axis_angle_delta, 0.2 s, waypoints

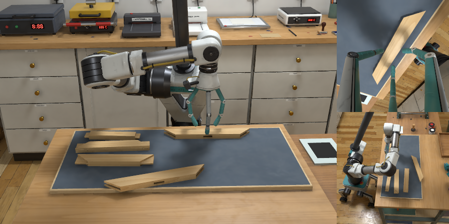R 432 107 49, 0 0 -100, -99 -13 0, 63, tips 0 -38 200, 33 19 200, -33 19 200. Camera 1639 150 692, -89 -13 -44, -14 99 -1

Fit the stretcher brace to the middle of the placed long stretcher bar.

position: 0.9 -5.1 2.8; rotation: 0.08 0.10 -0.99 0.5; gripper: 5.7; thumb: 0.0 0.2 0.0; index: -0.3 -0.2 -0.1; middle: 0.3 -0.2 -0.1
